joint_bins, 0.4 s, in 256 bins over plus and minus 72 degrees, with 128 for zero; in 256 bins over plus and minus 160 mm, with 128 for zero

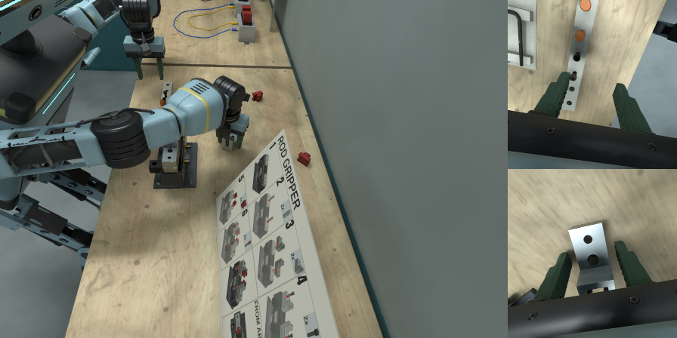R joints 127 -6 -104 51 -74 76 -18, 603 75 20, 4 12 -99, 96 -29 0, 56. L joints 148 63 -94 140 -66 93 -5, 325 242 131, 1 0 -100, -99 -13 -1, 56. Torso joints 357. Base. Camera 644 -619 694, 5 65 -75, 100 3 9

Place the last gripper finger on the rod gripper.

128 128 128 128 128 128 128 37 128 128 128 128 128 128 128 60 128 128 128 128
